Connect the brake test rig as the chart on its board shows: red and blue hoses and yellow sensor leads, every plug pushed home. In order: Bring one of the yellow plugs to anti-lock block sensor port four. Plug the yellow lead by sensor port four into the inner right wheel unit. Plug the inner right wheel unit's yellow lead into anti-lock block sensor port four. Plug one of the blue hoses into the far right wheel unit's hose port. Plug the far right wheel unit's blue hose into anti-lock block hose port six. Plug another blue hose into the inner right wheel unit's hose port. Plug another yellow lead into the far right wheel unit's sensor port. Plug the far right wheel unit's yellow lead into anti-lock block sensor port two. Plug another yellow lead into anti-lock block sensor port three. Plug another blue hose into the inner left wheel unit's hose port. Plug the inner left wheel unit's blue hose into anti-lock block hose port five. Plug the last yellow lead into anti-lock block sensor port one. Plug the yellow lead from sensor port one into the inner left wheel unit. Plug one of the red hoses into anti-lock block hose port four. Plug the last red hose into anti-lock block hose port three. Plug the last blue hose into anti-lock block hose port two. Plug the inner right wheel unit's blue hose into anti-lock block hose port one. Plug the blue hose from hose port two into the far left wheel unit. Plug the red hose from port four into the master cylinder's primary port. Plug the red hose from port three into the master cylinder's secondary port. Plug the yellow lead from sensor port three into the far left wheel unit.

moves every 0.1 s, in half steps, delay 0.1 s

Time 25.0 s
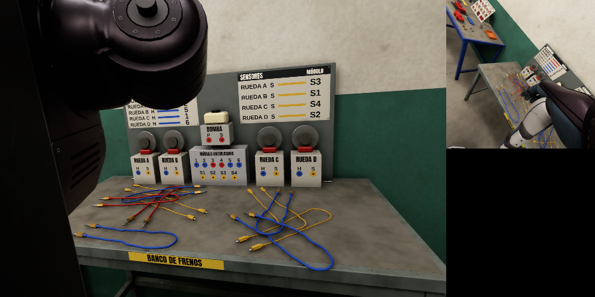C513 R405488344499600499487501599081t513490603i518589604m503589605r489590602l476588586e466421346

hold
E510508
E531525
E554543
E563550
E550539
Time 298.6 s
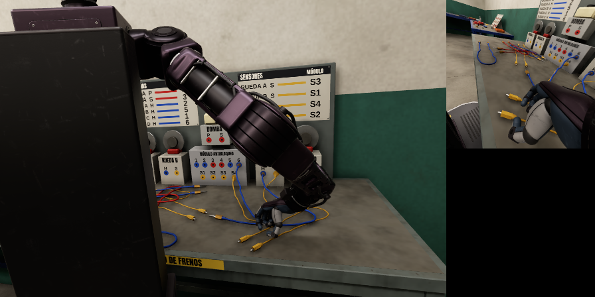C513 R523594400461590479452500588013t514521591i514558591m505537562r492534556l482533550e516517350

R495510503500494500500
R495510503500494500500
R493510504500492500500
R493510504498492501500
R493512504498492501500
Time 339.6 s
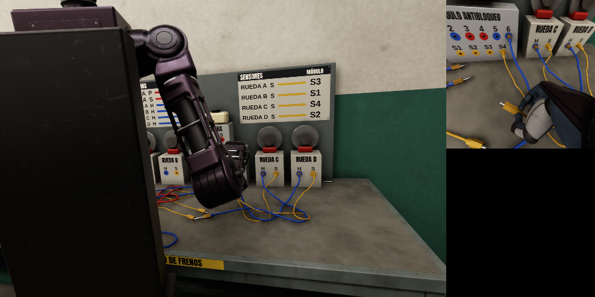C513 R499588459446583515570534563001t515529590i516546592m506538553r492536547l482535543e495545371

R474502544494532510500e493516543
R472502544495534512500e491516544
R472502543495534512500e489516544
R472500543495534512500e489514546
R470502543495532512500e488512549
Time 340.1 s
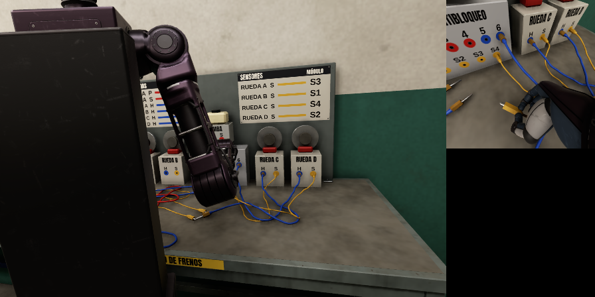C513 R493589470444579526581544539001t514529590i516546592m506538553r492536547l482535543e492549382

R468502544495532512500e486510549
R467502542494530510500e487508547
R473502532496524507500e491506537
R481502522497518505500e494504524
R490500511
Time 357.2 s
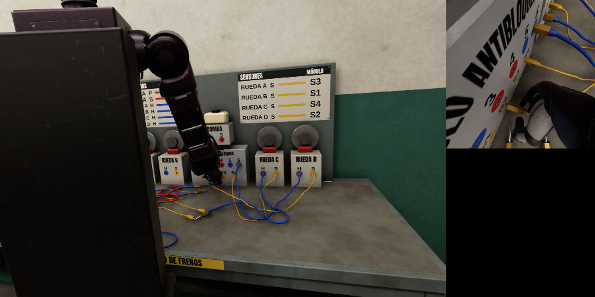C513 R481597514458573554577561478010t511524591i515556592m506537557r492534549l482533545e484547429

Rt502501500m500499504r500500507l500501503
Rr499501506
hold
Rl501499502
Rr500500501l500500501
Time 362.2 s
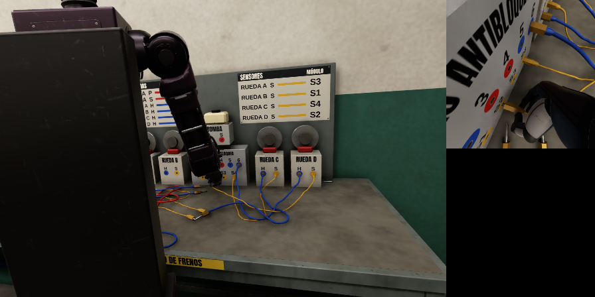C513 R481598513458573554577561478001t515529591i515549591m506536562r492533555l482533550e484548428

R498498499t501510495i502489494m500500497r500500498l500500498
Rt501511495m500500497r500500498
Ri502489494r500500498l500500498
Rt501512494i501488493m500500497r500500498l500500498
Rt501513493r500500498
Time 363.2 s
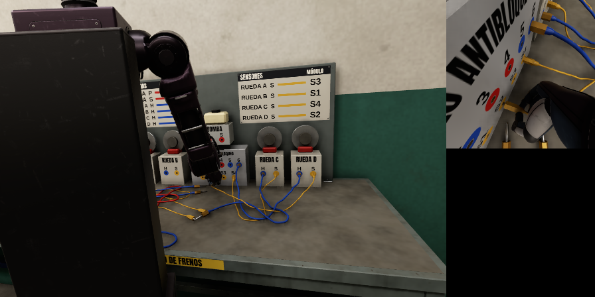C513 R480597513458573554577561478000t514531590i516547591m506537554r492534549l482534544e484548428

Rt503519488i504481487r500501499
Rt504521486i505480485
Ri505479484r500501499
Rr500501499
Rt504521485
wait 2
R498498507
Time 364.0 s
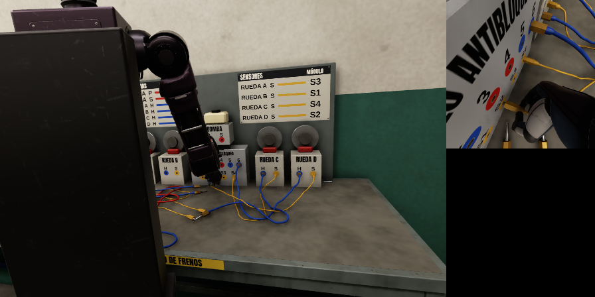C513 R480597513458573554577561478000t515531589i516546591m506538553r492536547l482535543e484548428

R496498509
hold
hold
hold
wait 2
R499496511
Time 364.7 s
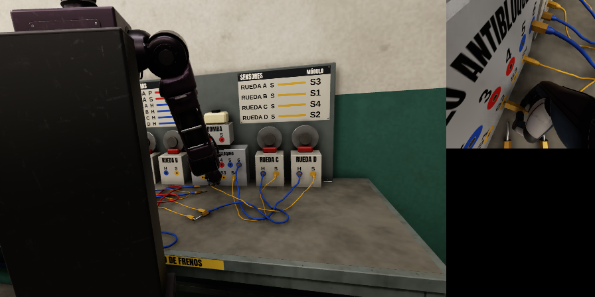C513 R480598514458573554576560478000t514532589i516546591m506538553r492536547l482535543e483547429

R497496513
hold
Rt504519488i505482486
Rt504519487
Ri505481485
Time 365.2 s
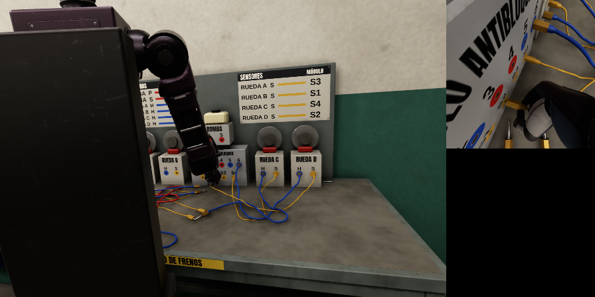C513 R479598514458573554576561478000t514536589i516542590m506538552r492536546l482535543e483547429

Rt504520485i505480483
hold
Rt505520484i505480482
Rt505520483i505479481
hold
R501496510
R500494515t505521483
R498494515
hold
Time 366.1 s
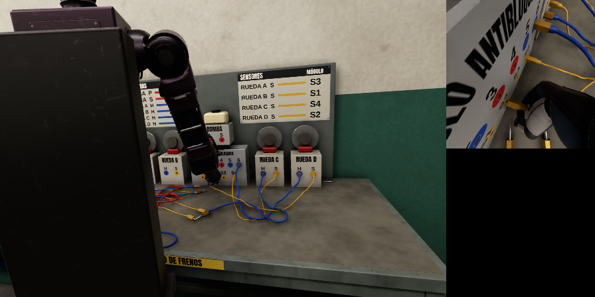C513 R479598515458573554576561478000t514537590i516541592m506538552r492536547l482535543e483547430

Ri505479480
hold
hold
Rt505521482
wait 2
R500496506t505518485i505482483r500500501e509496504
R499496502t503506494i502493492m500498503r500498502l500500502e515496502
R498496501t501491499i499509499m500499506r500499504l501498506e516498500
R499496498t501485501i498515500m500499509r500499505l500499504e516498498
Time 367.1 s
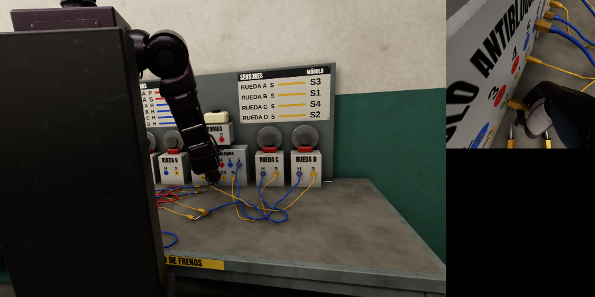C513 R479597515458573554576561478000t513538590i516541592m506537552r492535547l482535543e484547430

R501496498504496499500m499500509r500499505
R507496496506494500500i499510500m499501508r500499504l500500502
R507498496508492500500t500496500i500504499m499501506r500500504
R509500496508492500500i500501500m500501504r500500503
R507498496508492500500l500500501
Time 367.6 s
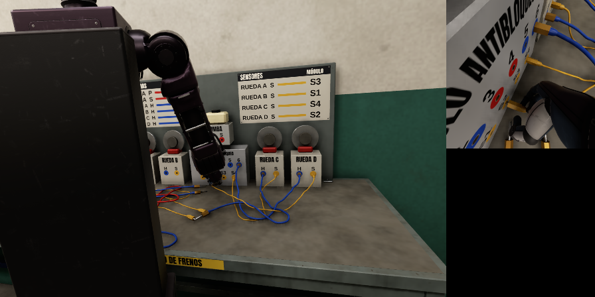C513 R480597514456571556577561483011t514523591i515557591m505537563r492534554l482533549e487547428

R507498496508492500500i500499500
Rm500500499
R499498498i500499500m500500498
hold
Rm500500498
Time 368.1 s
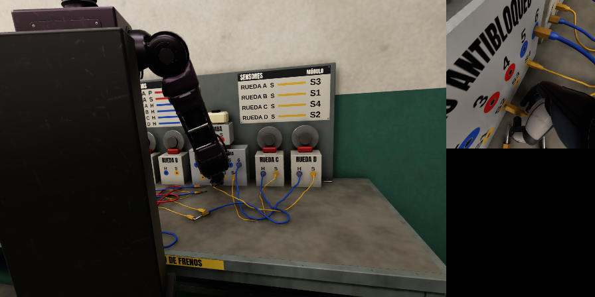C513 R482597514453568557578562490012t514523590i515557591m505537564r492534556l482533550e490547425

hold
hold
R497502497
R497502495
R496502493
hold
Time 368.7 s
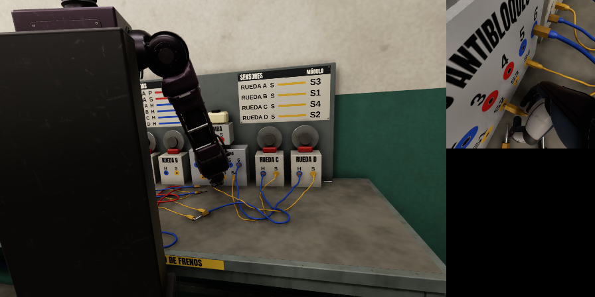C513 R482597513453568557578562490012t514523590i515556592m505537562r492534556l482533550e490547425

R497500497l501500501
hold
Rl501499501
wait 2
Rt500505500i500495500
Rl500501499
Ri500495500
Ri500495500
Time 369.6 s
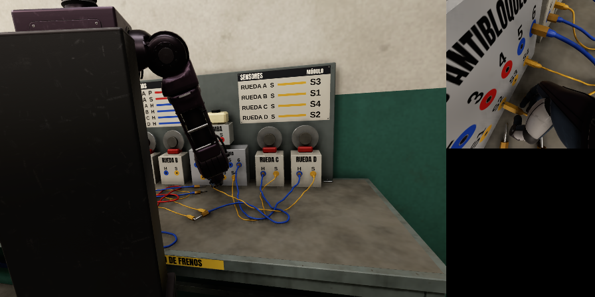C513 R481597513453568557578562490007t514526591i515553592m505537562r492534556l483532551e490548424

Ri500495500
Rt500496500i501495500
Ri501495500
Rt501502499i501497498r500500499
Rt501510496i501492494m500500498r500500498l500500499
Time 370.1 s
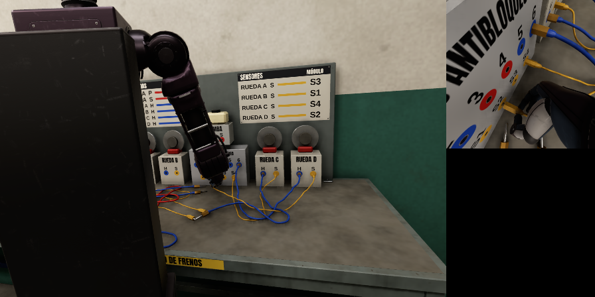C513 R481597513453568557578562490005t514525590i516548592m505537562r492534556l483533550e490548424

R498498499502500499500t502516493i503488491m500500497r500500497l500500498
Rt502515493i503487492
Rm500500497r500500497l500500498
Rt502514493i503487492l500500498
R498500501t502515492i503486491m500500497r500500498
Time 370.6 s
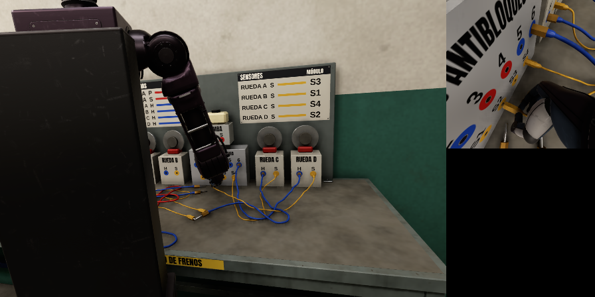C513 R481597513453568557578562490000t515529590i516546591m505537559r492533553l482533548e490548424

Rr500500498l500500498
hold
Rm500500498r500500498l500501498
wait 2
Rm500500498r500501498l500501498
hold
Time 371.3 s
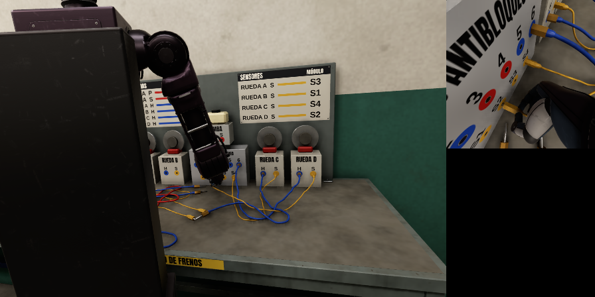C513 R482597513453567557578562490000t515529590i516546591m505537554r492534548l482535543e490548424

hold
R497498503
R498498507m500501499r499501500
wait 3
Rr500501499
hold
hold
R496498509
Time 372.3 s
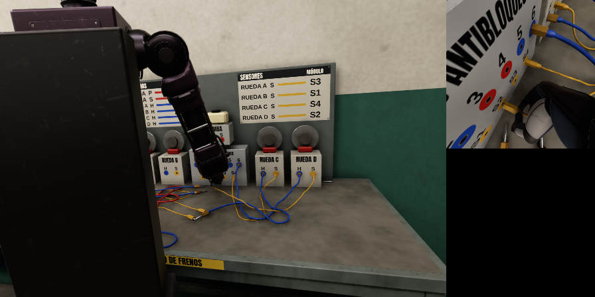C513 R481597513454568557578562490000t514529590i516546591m505538552r491536547l482535542e490548424

R495498512
R495496512
hold
hold
hold
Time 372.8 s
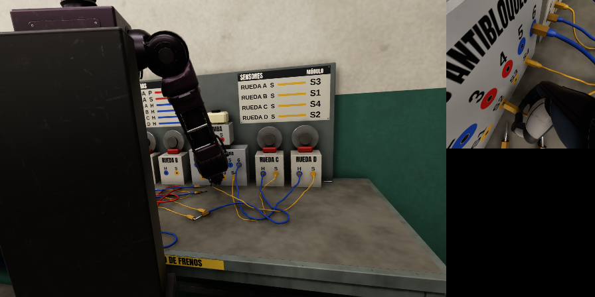C513 R481597513454568557578562490000t515529590i516546592m505538552r491536547l482535542e489548425

hold
R497496513
R498496515
R498496515
hold
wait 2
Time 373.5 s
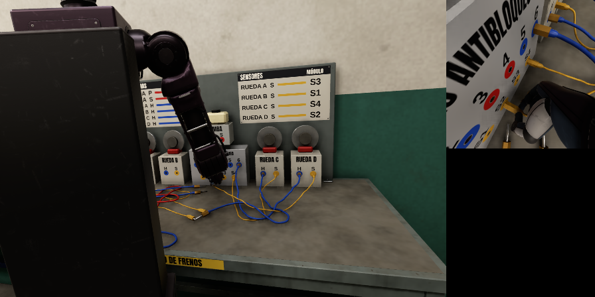C513 R481597514454568557578562490000t515530590i516546592m505538552r491536547l482535542e489547425

hold
R499496511
R499498513
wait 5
R498496515
hold
hold
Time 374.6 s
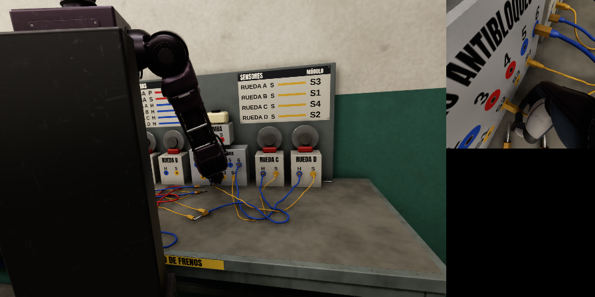C513 R481597514454568557578562490000t515530590i516546592m505538552r491536547l482535542e489547426

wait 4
R499498513
R498498507
R497498505
R496500501
R498500499
R497498497
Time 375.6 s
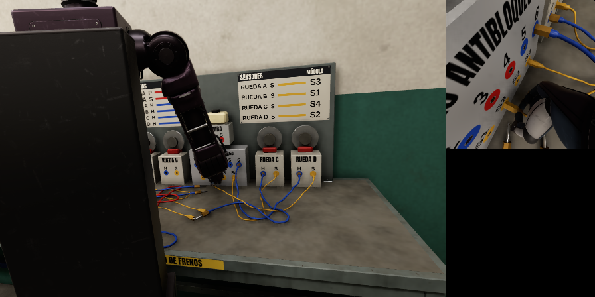C513 R481597514454567557578562490000t515529590i516546592m505538552r491536547l482535542e489547425

hold
R497498495
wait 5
R497500497t501513493i503487491m500500501r500500501l500500501
R498500499t500505498i501496496m500499504r500500503
Rt499495500i499507499m500499508r500498507l501498504
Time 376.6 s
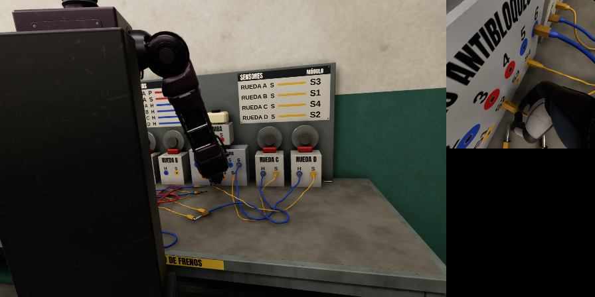C513 R481597514453567557578562490000t516530590i516546592m505538553r491536547l482535542e489548425

Rt499492502i499511500m500500506r500499505l501498506
Rt498490502i498511500m500500503r500499502
Rt499494500i499507500m500500502r500500502
Rt500498499i500502500m500499503r500500502l500500502
Rr500500503l500500502
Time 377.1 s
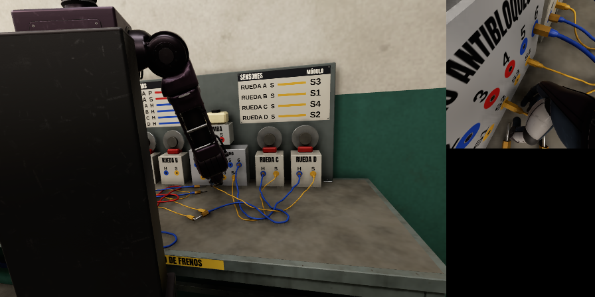C513 R481597514453567557578562490014t514521591i514558591m505537560r491534553l482533549e489548425

Rt500501500r500500503
R503494495i500499500
R509484487r500500502
R514474476498498501500r500500501
R511464464r500500499
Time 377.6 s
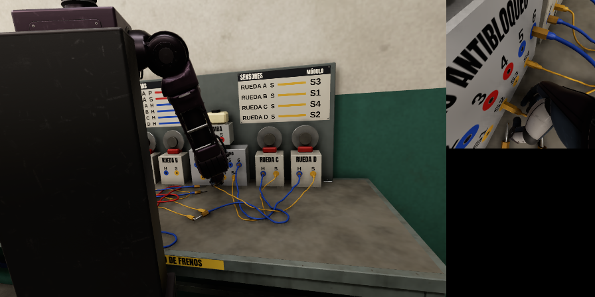C513 R482596513454568557578562490013t514521591i514557591m505536562r491534557l482533550e490548424

R506460453498496501500e531502461
R500460444497494503500e536500457
R493464442495492503500e569484463
R488468437495492505500e602462471
R486476438495494503500e600454478
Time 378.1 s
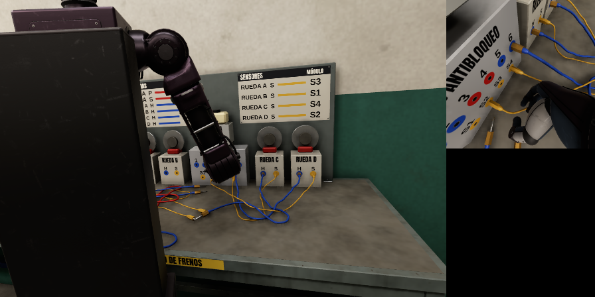C513 R483586501450568554577563492012t514522591i514557591m505536562r491534556l482533550e500547414

R487484443495494503500e573462479
R489490459497496503500e542478485
hold
hold
hold
